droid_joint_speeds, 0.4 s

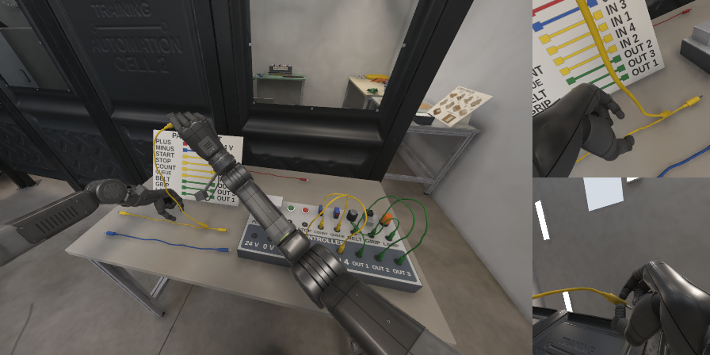R joints 56 -18 -36 60 -11 35 9, 565 240 1219, 65 70 30, -50 10 86, 1, tips 17 34 106, 19 55 108, 7 45 63, -10 43 56, -22 42 51. L joints 71 65 -76 85 99 -45 3, 543 327 884, -9 -33 -94, -97 25 0, 17, tips 15 -24 124, 15 -69 125, 7 -43 74, -10 -40 66, -21 -39 59. Torso joints 279. Base. Head 0 34. Camera 107 4 1383, 79 0 -61, 0 -100 0

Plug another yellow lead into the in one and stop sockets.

[0.01, -0.01, -0.08, -0.13, 0.15, 0.11, -0.14, 1.00, 0.000, 0.000, 0.000, 0.000, 0.000, 0.000, 0.000, 0.000, 0.000, 0.000, 0.000, 0.000, 0.000, 0.000, 0.000, 0.00, 0.00, 0.00, 0.00, 0.00, 0.00, 0.00, 0.83, 0.000, 0.000, 0.000, 0.000, 0.000, 0.000, 0.000, 0.000, 0.000, 0.000, 0.000, 0.000, 0.000, 0.000, 0.000, -0.001, 0.000, 0.000, 0.000, 0.00, 0.00]
